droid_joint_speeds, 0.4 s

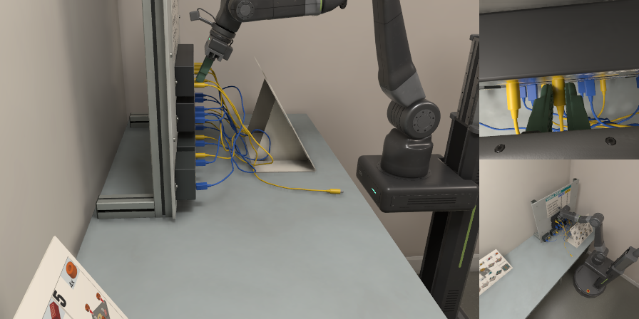R joints -7 31 63 -4 59 9, 700 3 286, 44 -1 -90, 0 -100 1, 12. Torso joints 437. Base. Camera 714 1318 613, -9 -91 -40, -100 9 2

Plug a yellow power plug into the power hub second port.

[0.00, 0.00, -0.01, 0.00, 0.03, 0.00, 0.76, 0.000, 0.001, 0.000, 0.000]
